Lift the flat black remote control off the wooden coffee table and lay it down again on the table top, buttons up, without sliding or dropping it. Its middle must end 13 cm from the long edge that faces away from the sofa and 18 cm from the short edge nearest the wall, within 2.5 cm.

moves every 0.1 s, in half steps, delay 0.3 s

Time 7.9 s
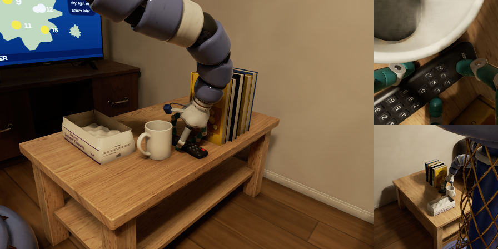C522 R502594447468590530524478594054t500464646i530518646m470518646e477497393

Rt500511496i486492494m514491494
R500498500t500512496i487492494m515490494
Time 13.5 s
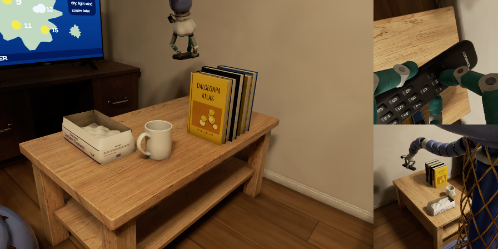C522 R507537544517590541597478509037t500467646i512507641m472516647e460462458

hold
hold
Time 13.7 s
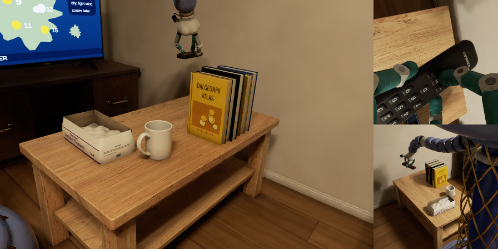C522 R509537545517590541597477509037t500467646i512507641m472516647e463457461

hold
hold
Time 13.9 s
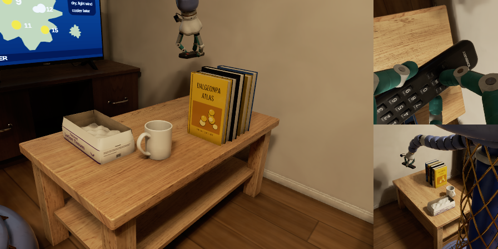C522 R510537545517590541597477509037t500467646i512507641m472516647e464456461

hold
R498502500e504500504
R498514500e502510504
R498528500e502524504
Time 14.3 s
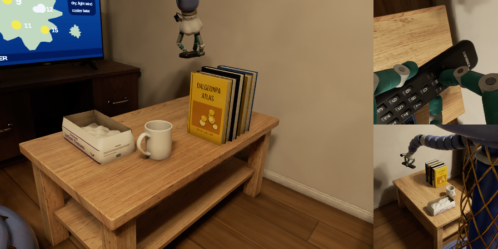C522 R510537545517590541597477509037t500467646i512507641m472516647e464456461

R498540500e504534504
R498552498e505540507
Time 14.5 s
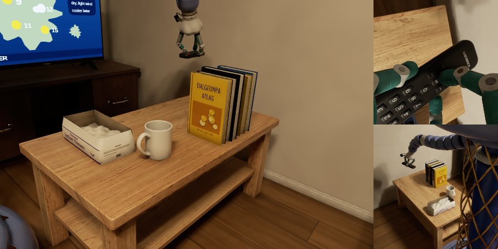C522 R510538545517590541597477509037t500467646i512507641m472516647e464456462

R498556498e505538509
R498552498e503538506
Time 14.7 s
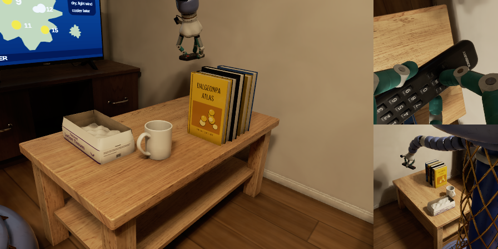C522 R510541545517590541597477509037t500467646i512507641m472516647e464459462

R498544500e504538504
R498542500e504540504
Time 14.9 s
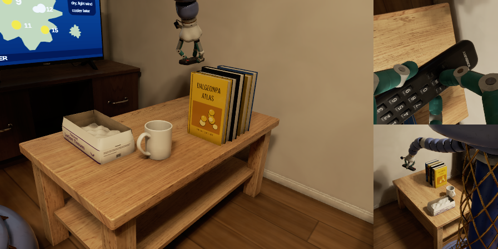C522 R510546545517590541597478509037t500467646i512507641m472516647e464463462

R498544500e504540504
R498544500e504542504
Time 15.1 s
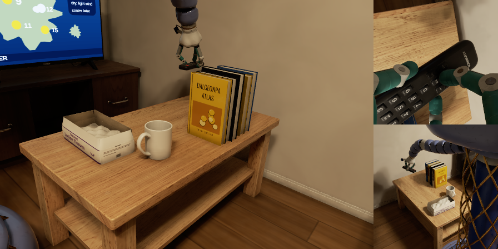C522 R510550545517590541597478509037t500467646i512507641m472516647e464467462

R498544500e502544504
R498542500e502544502
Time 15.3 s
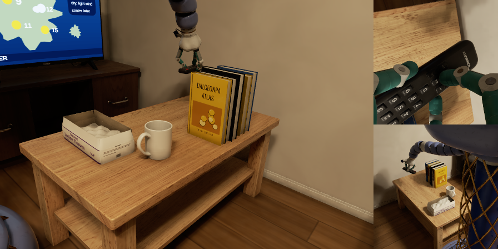C522 R510554545517590541597477509037t500467646i512507641m472516647e464470462

R498544500m514484493e504542504
R498544500e504542504
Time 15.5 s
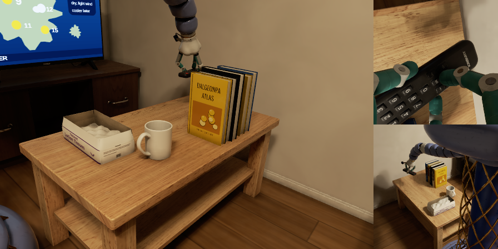C522 R510559545517590541597478509037t500467646i512507641m472516647e464474462

R498544500e502544504
R500544498e502546502
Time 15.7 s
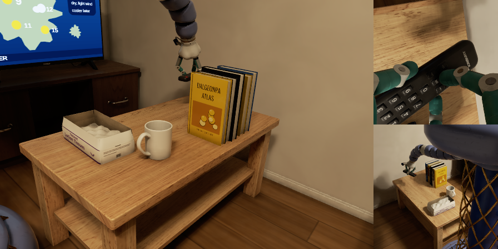C522 R510562545517590541597477509037t500467646i512507641m472516647e464479462

R498544500e502546502
R498546500e502544504
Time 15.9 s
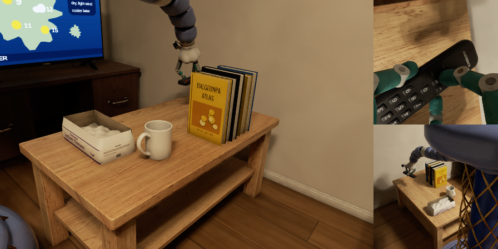C522 R510566545517590541597477509037t500467646i512507641m472517647e464483462

R498548500e504544504
R498548500e504544504
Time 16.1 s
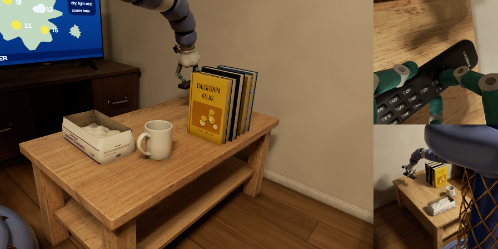C522 R510570545517590541597477509036t500467646i512507641m472517647e464487462

R498546500e502546502
R498544500e502546502
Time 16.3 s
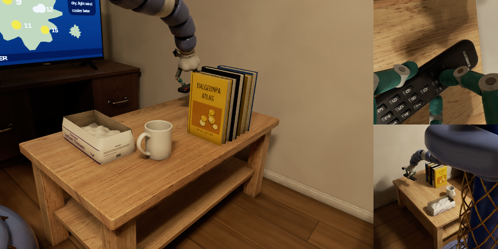C522 R510574545517590541597477509036t500467646i512507641m472517647e464491462

R500546498e504544502
R498546500e504544504
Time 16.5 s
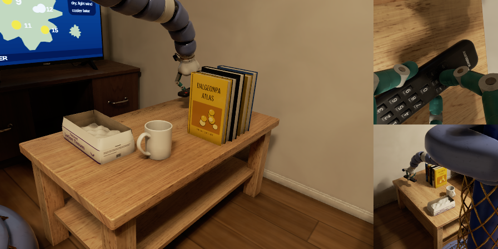C522 R510579545517590541597477509036t500467646i512507641m472517647e464495462

R498544500e502546502
R498536500e500550500
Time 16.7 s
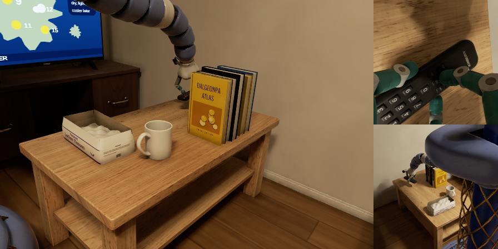C522 R510582545517590541597477509036t500467646i512507641m472517647e464499462

R500526498e500542500
R500514498e502526500
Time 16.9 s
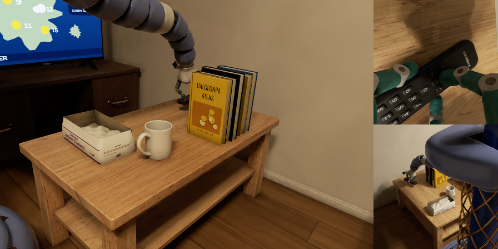C522 R510587545517590541597477509036t500467646i512507641m472517647e464503462

Re504508504
R498498502
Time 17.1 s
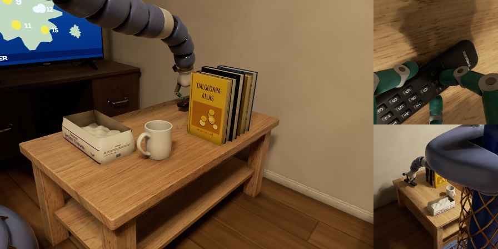C522 R510590545517590541597478509036t500467646i512507641m472517647e464508462

hold
hold
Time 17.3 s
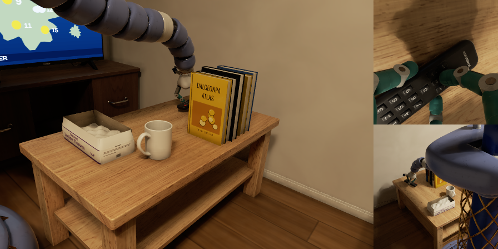C522 R510590545517590540597478509036t500467646i512507641m472517647e464510461

R498500500
R498502500
R498506500
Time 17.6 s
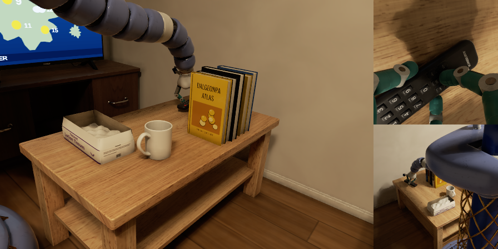C522 R510590545517590541597477509036t500467646i512507641m472517647e464510461

R498508500
R498510498
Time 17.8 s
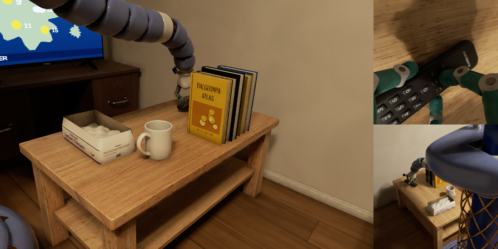C522 R510591545517590541597477509036t500467646i512507641m472517647e464510462

R498510498
R498512498
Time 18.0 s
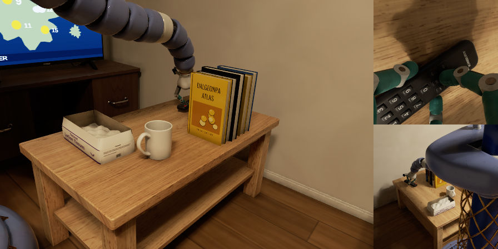C522 R510591545517590541597477509036t500467646i512507641m472517647e464509462

R500510500
R500510500
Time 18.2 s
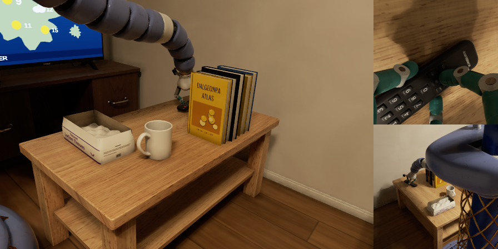C522 R510592545517590541597477509036t500467646i512507641m472517647e464509462

R500508500
R498510498
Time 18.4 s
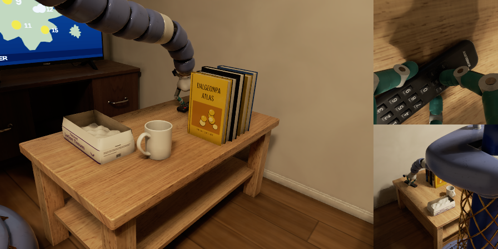C522 R510594545517590541597478509036t500467646i512507641m472517647e464509462

R498498498
R498496498
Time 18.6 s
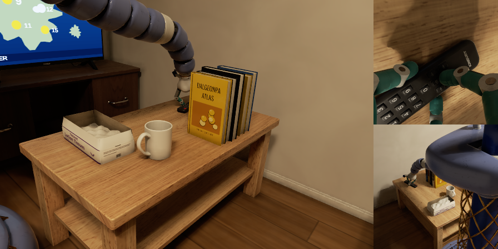C522 R510594545517590541597477509036t500468646i512507641m473517647e465508463

hold
hold
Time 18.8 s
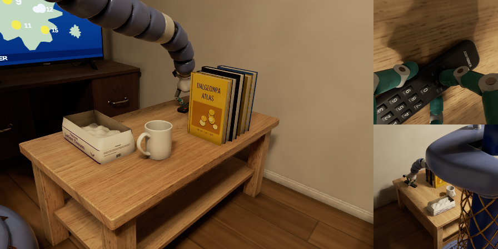C522 R510594545517590541597477509036t500468646i512507641m473517647e465507463

hold
hold
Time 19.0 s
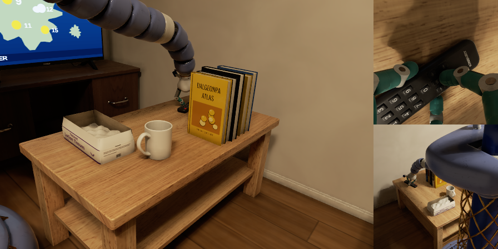C522 R510594545517590541597477509036t500468646i512507641m473517647e465508463

R498498498t500509497m511490495
Rt500503499m503496499
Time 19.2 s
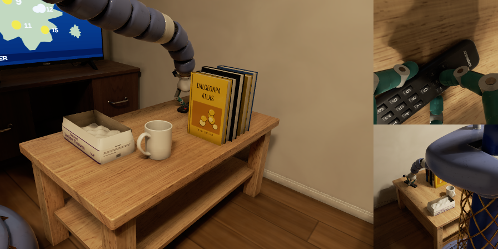C522 R510594545517590541597477509036t500468646i512507641m473517647e465508463

Rt500499500i501501500m499500500
R498496500t500497500i503502500m496501500
Rt500495500i507504501m495502500
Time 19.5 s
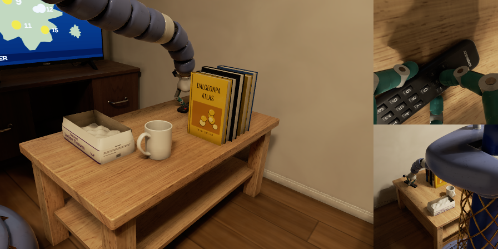C522 R510594545517590541597478509036t500467646i512507641m473518647e465508463

Rt500485500i521512504m487505500
Rt500484500i521512505m490504500
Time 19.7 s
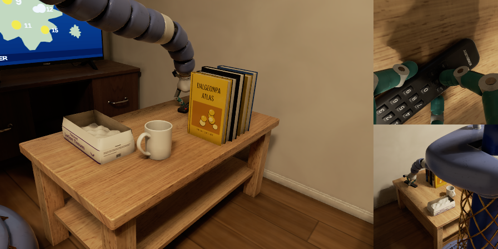C522 R510594545517590541597478509040t500466646i513508641m472519647e465509463

Rt500485500i517510504m494502500
Rt500489500i510505502
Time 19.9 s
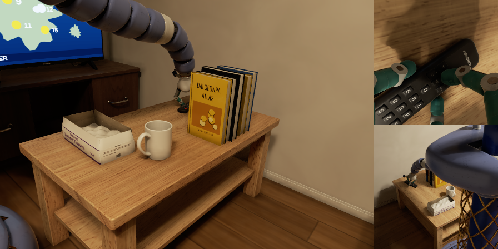C522 R510594545517590540597478509046t500463646i517510641m469520647e464509462

Ri505503501
R498500500
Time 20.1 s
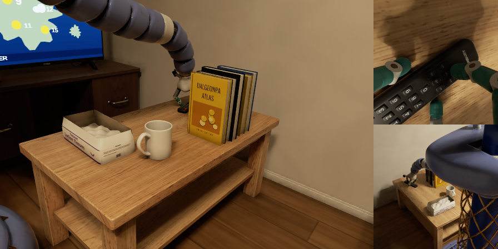C522 R510593545517590541597478509068t500454646i531518645m462523647e465509462

R496492498
R495480493t500496501
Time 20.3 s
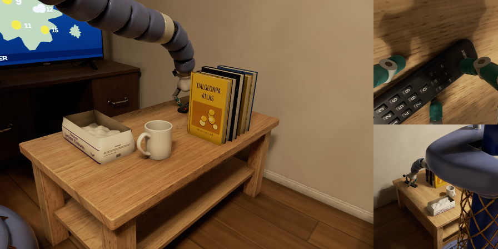C522 R510593545517590541597478509075t500450646i537521646m461523647e465508462

R493462487t500499501
R492446481t500507501
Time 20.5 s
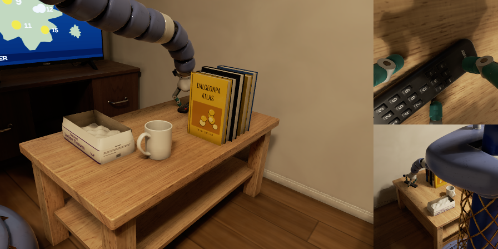C522 R510593545517590541597478509077t500449646i538522647m461523647e465509462

R488432477t500509500
R485426470
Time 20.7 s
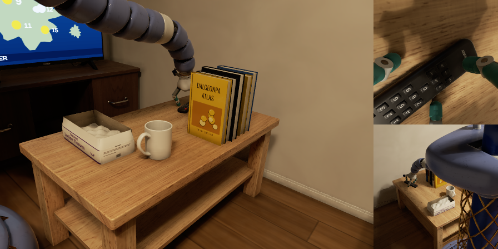C522 R509591544517590540597478509079t500446647i538522647m461523647e463512460

R481416464i501500500
R478418456
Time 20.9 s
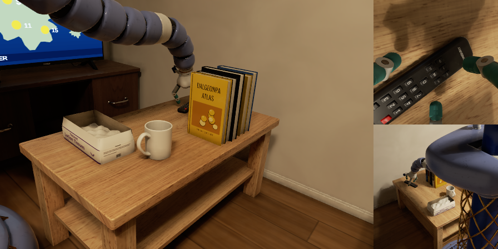C522 R509586542517590541597477509076t500451647i538522647m461523647e461514457

R480426458
R483442464e481500484
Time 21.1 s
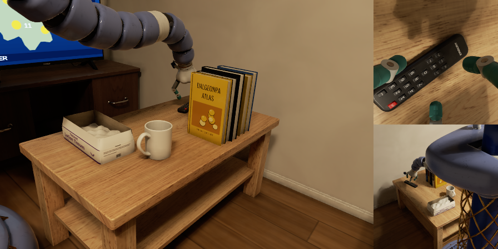C522 R508580540517590541597477509074t500454647i538522647m461523647e459516454

R488466477e484496494
hold
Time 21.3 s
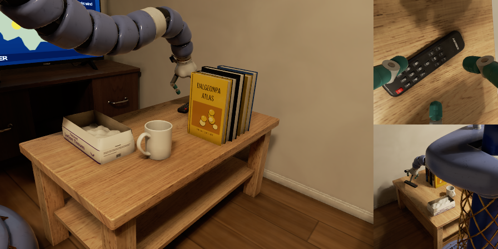C522 R506573536518589541597477509074t500455647i539522647m461523647e458517451

R496492498
hold
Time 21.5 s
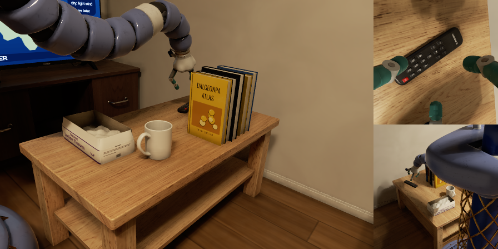C522 R505569533518590541597477509074t500455647i539522647m461523647e456517449

hold
R498498498
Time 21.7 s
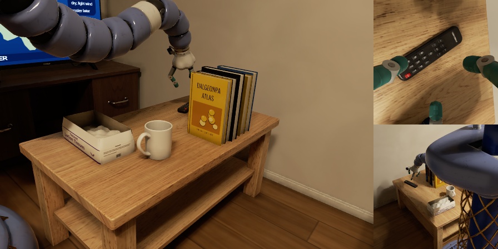C522 R504568533517590541597477509074t500455647i539522647m461523647e455517450

hold
R498498498
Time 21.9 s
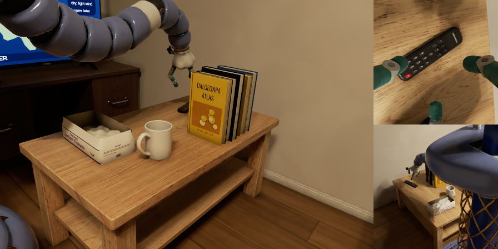C522 R504568532517590541597477509074t500455647i539522647m461523647e456517450

hold
hold
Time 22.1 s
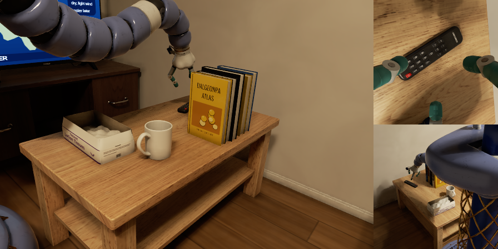C522 R504568532517590541597477509074t500455647i539522647m461523647e456517450

hold
hold
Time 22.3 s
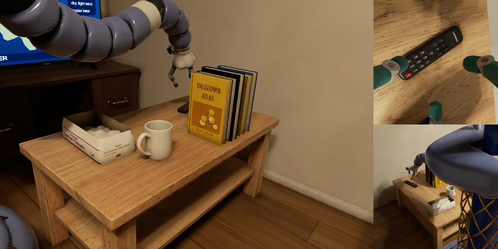C522 R504568532517590541597477509074t500455647i539522647m461523647e456517450

hold
hold
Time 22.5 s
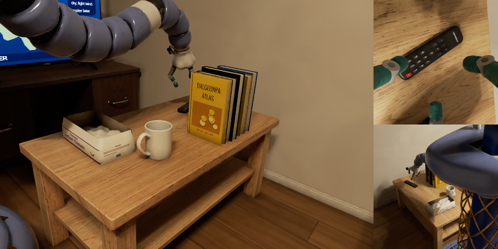C522 R504568532517590541597477509074t500455647i539522647m461523647e456517450

done
